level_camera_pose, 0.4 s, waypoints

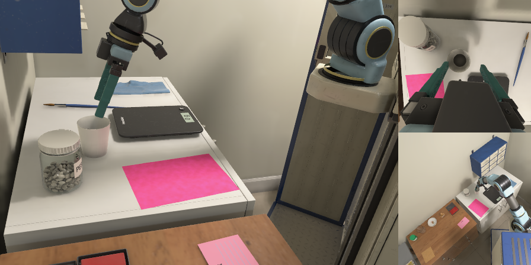R -184 315 707, -33 94 -9, -27 0 96, 79. Camera 428, 5 46 89, 99 -10 0
R454579427467594491473500596079

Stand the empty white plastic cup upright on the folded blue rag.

R454579422
